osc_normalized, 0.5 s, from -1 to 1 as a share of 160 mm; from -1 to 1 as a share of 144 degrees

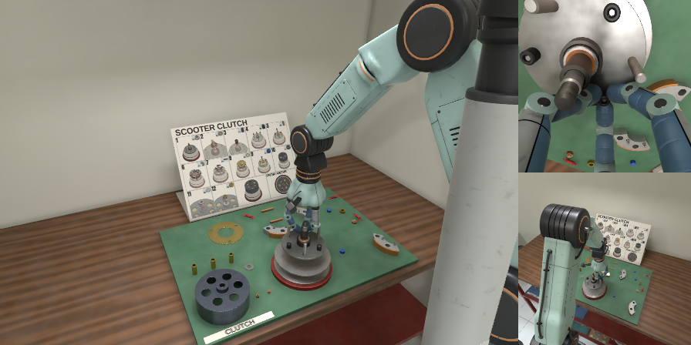R 414 61 109, 0 0 -100, 100 8 0, 7, tips 0 -12 146, 10 5 147, -10 6 146. Base. Camera -172 471 654, 79 -38 -48, -42 -91 1

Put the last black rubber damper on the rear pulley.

[0.000, 0.000, 0.000, 0.000, 0.000, 0.000, 0.75, 0.000, -0.065, 0.012, 0.078, 0.033, 0.018, -0.056, 0.033, 0.019, 0.000, 0.000, 0.000]
